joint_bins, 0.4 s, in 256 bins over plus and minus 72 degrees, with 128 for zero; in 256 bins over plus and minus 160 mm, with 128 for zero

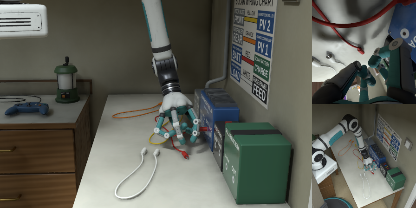R joints 6 69 98 107 -37 -22, 520 -189 47, -5 -57 -82, -6 -82 57, 41, tips 0 28 100, 26 -8 108, 17 23 147, -17 23 147, -25 -8 109. Torso joints 880. Base. Camera -28 -1052 456, 45 85 -28, 89 -46 0

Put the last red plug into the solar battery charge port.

126 137 120 129 128 130 65 128 128 128 128 128 128 128 128 128 128 128 128 128 128 128 128 128 128 128
